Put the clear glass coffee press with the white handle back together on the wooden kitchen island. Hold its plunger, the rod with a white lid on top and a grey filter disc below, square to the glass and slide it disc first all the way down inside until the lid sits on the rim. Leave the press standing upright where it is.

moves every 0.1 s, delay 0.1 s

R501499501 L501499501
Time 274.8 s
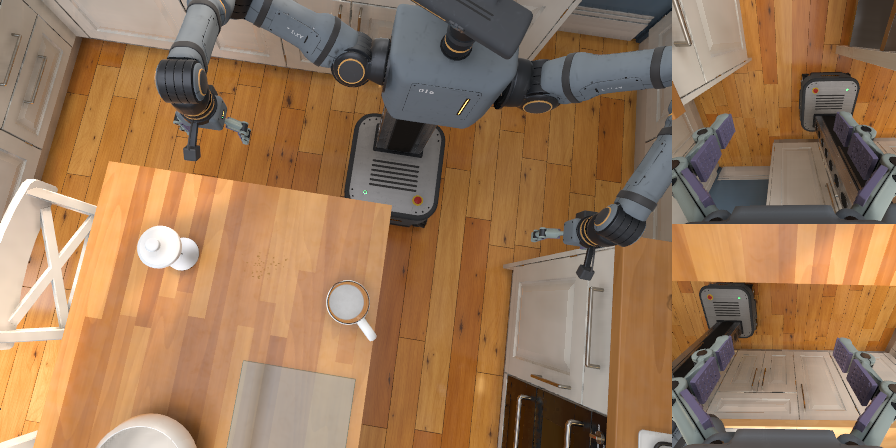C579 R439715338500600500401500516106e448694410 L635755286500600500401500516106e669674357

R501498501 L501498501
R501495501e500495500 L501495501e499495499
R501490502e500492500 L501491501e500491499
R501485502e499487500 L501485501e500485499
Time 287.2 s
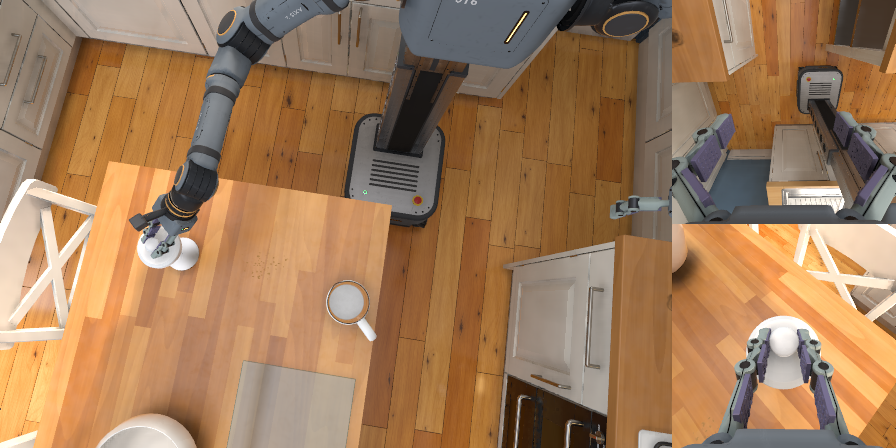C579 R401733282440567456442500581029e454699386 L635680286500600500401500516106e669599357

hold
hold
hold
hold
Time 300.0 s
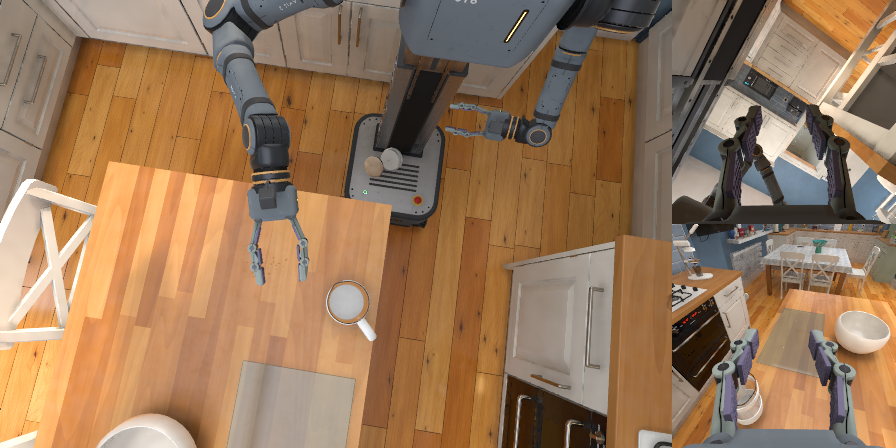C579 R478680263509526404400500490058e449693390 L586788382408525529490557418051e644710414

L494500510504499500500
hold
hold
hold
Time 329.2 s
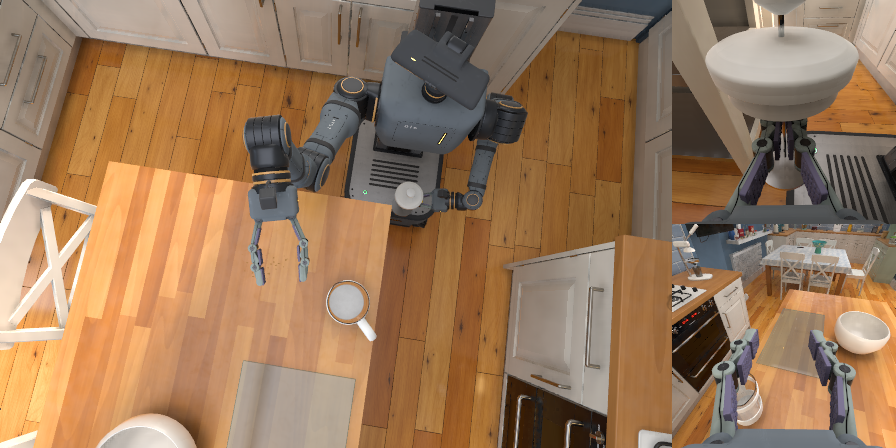C579 R478680263509525404400500490058e484745328 L566875341404526507507500600004e639837412

Re493502493 L501478501e500478499
Re493501493 L500477501e499478499
Re492501494 L500475500e499477499
Re492501495 L500474500e499476499
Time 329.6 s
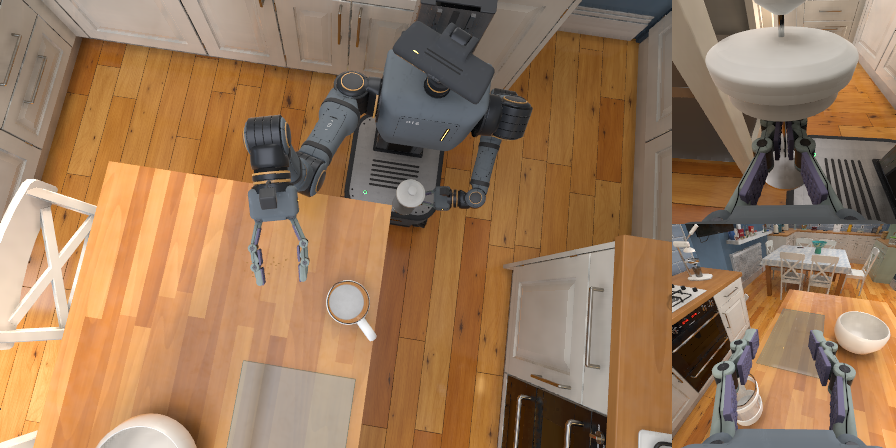C579 R478680263509525404400500490058e482746326 L566867341404526507507500600004e639829412

Re491501496 L500473500e500475499
Re491501497 L500472501e500474499
Re491501498 L500471501e500474499
Re491500500 L500471501e501474499
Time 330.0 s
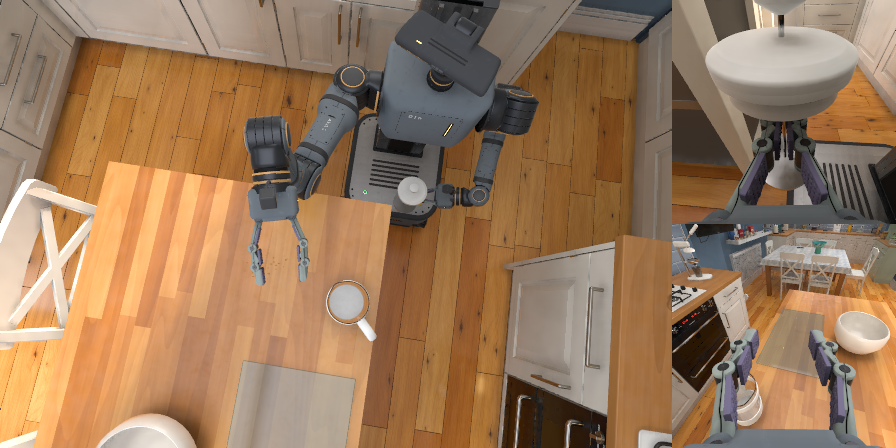C579 R478680263509525404400500490058e479746325 L566858341404526507507500600004e639820412

Re491500501 L501471501e501474499
R501500501e491500502 L501470501e501474499
Re490500503 L501469501e502473499
Re490499504 L500470501e500474499
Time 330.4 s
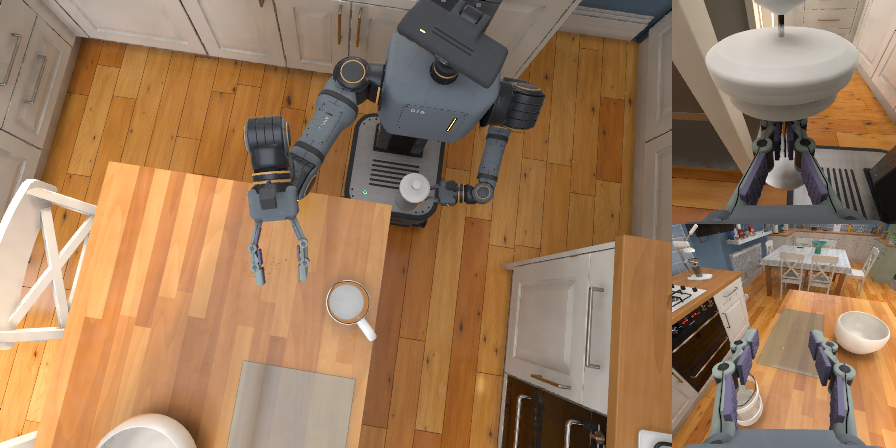C579 R478681263509525404400500491058e476746325 L566850341404526507507500600004e640813413

Re490499505 L500472501e500474499
Re490498506 L500473500e499475499
Re490498507 L500474500e499475499
Re490498508 L500473500e500475499
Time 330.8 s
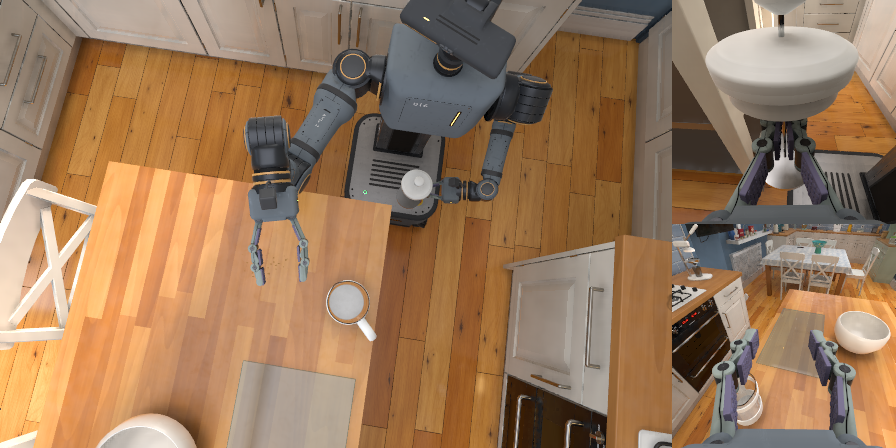C579 R478681263509526404400500491058e472746327 L566839341404526507507500600004e640802413

Re490497509 L501474501e500475499
Re490497511 L501474501e500475499
Re489497512 L501474501e500474499
Re489496513 L500473501e499474499
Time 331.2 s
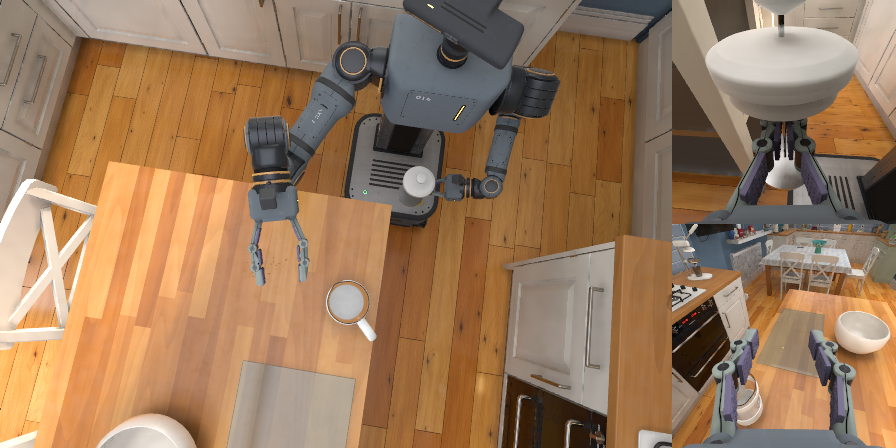C579 R478681263509526404400500490058e470746329 L566832341404526507507500600004e640795413

Re489496515 L500472501e499474499
R501498502e489495516 L500472501e499474499
Re488494517 L500473501e500474499
Re488493518 L501474501e500474499
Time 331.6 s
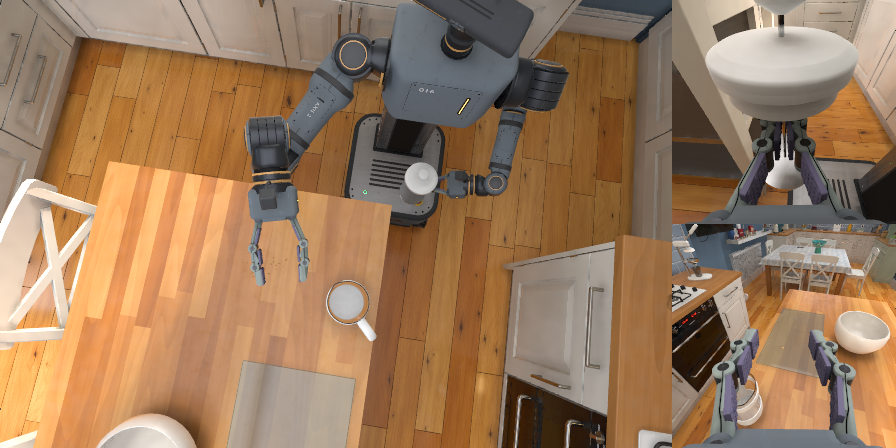C579 R478680263509526404400500490058e466745334 L566822341404526507507500600004e640786413

Re488493519 L501475501e499475499
Re488492520 L501476501e499475498
Re488491521 L500477500e498476498
Re489490521 L500478500e498477498
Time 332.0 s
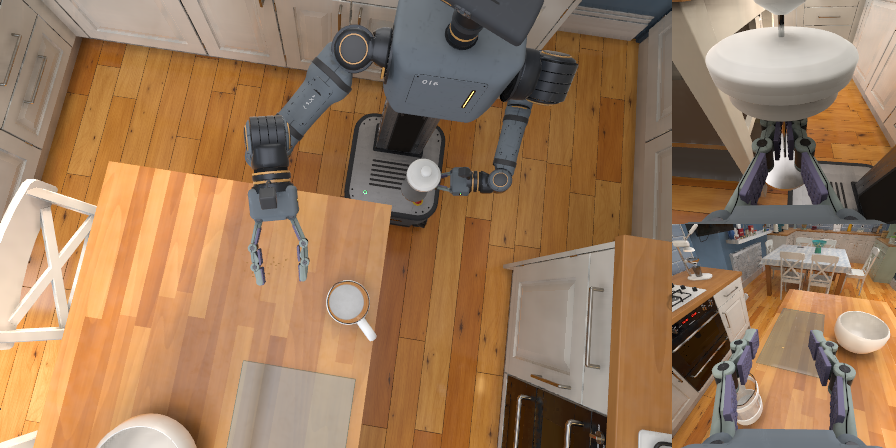C579 R478680263509526404400500491058e461742342 L566813341404526507507500600004e639775412

Re490491519 L500480501e498479499
Re492491517 L501481501e500482499
Re493492515 L501483501e500484499
Re494492513 L501484501e500486499
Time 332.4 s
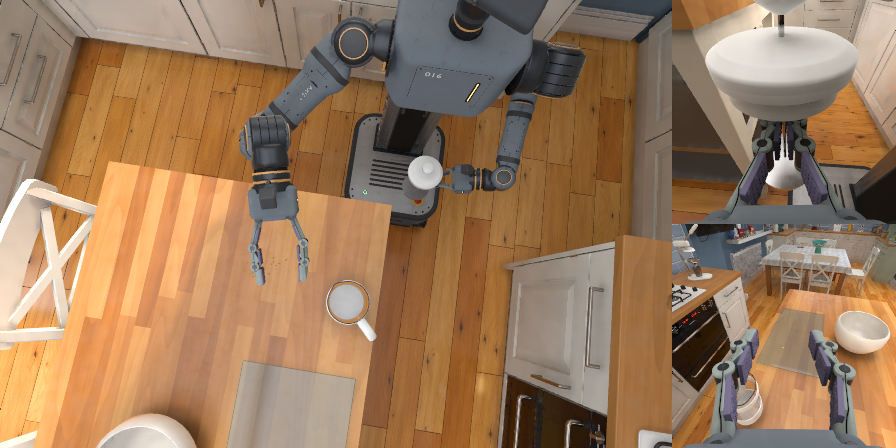C579 R478681263509526404400500490058e458739349 L566807341404526507507500600004e639769412

R501498501e495492512 L501486501e500487499
Re496493510 L500487501e499489499
L500489501e500491499
L500491501e500493499
